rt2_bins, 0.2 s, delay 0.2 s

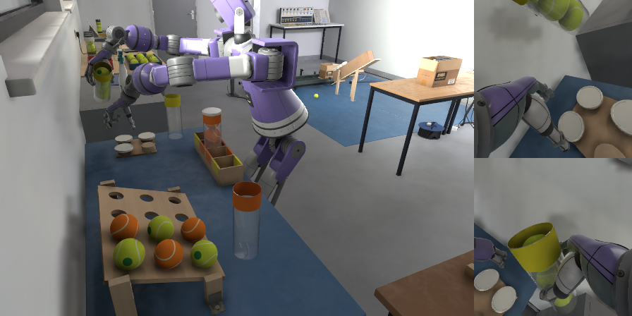R 621 -332 289, -3 16 -99, 99 16 0, 67, tips 15 6 124, 24 88 125, 6 88 126, -10 43 56. L 580 -154 135, 0 0 -100, -86 51 0, 92, tips 15 7 125, 24 -100 125, 6 -100 126, -10 -40 66. Base. Camera 641 1246 668, -35 -81 -46, -92 39 0

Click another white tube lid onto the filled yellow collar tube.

0 128 128 128 128 128 128 116 128 126 129 128 128 128 128 128 128 128 128 128 128 128 128 128 128 128 9 128 128 128 128 128 128 128 128 128 128 128 128 127 129 128
